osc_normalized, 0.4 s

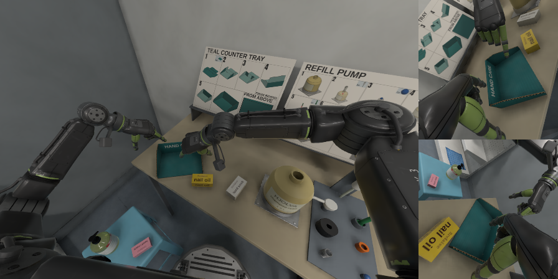R 445 116 900, 37 1 -93, -16 99 -6, 72, tips 15 -12 123, 18 105 124, 7 44 74, -10 41 66, -22 39 59. L 467 313 911, 15 5 -99, -51 86 -3, 71, tips 15 12 123, 15 -106 124, 6 -43 74, -10 -40 67, -22 -39 60. Base. Head 8 45. Camera 103 13 1342, 70 10 -71, 14 -99 0

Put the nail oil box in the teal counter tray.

[-0.286, -0.170, 0.058, 0.011, 0.446, -0.094, -0.49, 0.000, 0.000, 0.000, -0.010, -0.001, -0.002, 0.000, 0.000, 0.000, 0.000, 0.000, 0.000, 0.000, 0.000, 0.000, -0.307, 0.476, -0.070, -0.018, 0.033, 0.048, -0.49, 0.000, 0.000, 0.000, 0.000, 0.000, 0.000, 0.000, 0.000, 0.000, 0.000, 0.000, 0.000, 0.000, 0.000, 0.000, 0.000, 0.000, 0.000, 0.000, 0.000]
